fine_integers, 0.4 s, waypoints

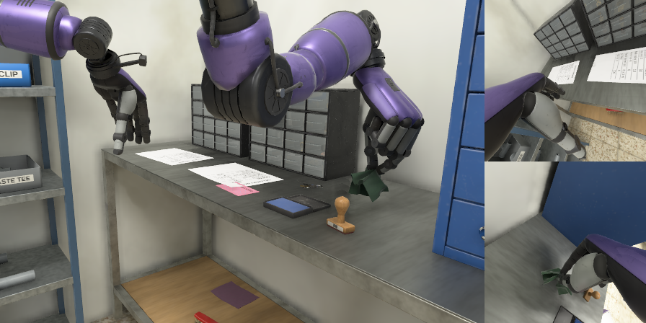R 619 -744 996, 16 19 -97, -62 -75 -25, 0, tips 27 73 215, 29 97 217, 12 79 110, -18 75 98, -39 74 89. L 764 -26 1007, 0 0 -100, -100 0 0, 168, tips 26 19 216, 37 -182 218, 7 -183 219, -22 -184 213, -49 -181 180. Camera -349 -502 1207, 97 11 -22, 11 -99 1
61882,-74441,99627,-27295,9803,-1253,0,2717,7299,21543,2851,9736,21702,1168,7871,10952,-1780,7496,9809,-3854,7358,8898,76387,-2556,100691,22216,-22198,5,16800,2643,1858,21618,3682,-18247,21827,700,-18306,21923,-2186,-18394,21277,-4904,-18085,17996

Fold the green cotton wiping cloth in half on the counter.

63810,-72107,99614,-25359,9100,-2180,0,2834,8761,21023,3071,8327,21198,1155,7863,10978,-1825,7558,9766,-3755,7281,8914,76380,-2559,100698,22218,-22205,9,16800,2643,1858,21618,3682,-18247,21827,700,-18306,21923,-2186,-18394,21277,-4904,-18085,17996
